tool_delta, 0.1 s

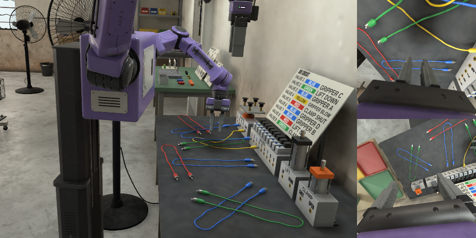R 158 82 906, 0 100 0, 8 0 100, 94. L 175 437 1290, -5 95 -30, 98 0 -19, 24. Base. Camera 541, 2 30 95, 100 -5 0

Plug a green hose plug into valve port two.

R500500500 L500490500505500515500 B500500500
